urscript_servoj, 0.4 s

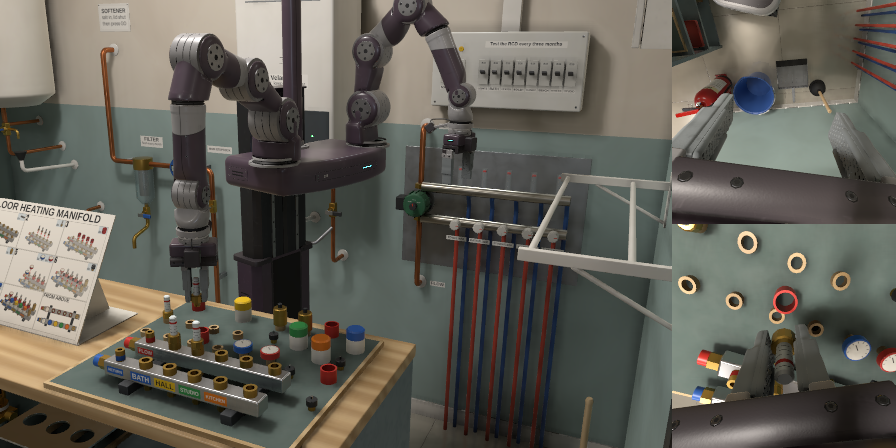R joints 76 51 9 118 -11 3 -22, 138 -505 989, -1 0 -100, 68 73 -1, 23. L joints 15 3 29 122 0 26 -15, 322 256 1154, 0 0 -100, 0 100 0, 94. Torso joints 908. Base. Camera 1166 -1248 1505, -62 73 -28, 76 65 0
servoj([1.3213, 0.8903, 0.1500, 2.0562, -0.1924, 0.0479, -0.3775]) # right
rq_move(192) # right
servoj([0.2570, 0.0579, 0.5065, 2.1302, 0.0016, 0.4486, -0.2586]) # left
rq_move(0) # left
set_torso([0.908])
set_base([0.000, 0.000, 0.0000])

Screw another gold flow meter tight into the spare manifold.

servoj([1.1451, 0.9539, 0.0020, 1.9190, -0.0066, 0.2697, -1.1570]) # right
rq_move(254) # right
servoj([0.2567, 0.0573, 0.5057, 2.1310, 0.0009, 0.4487, -0.2576]) # left
set_base([0.000, 0.000, -0.0002])
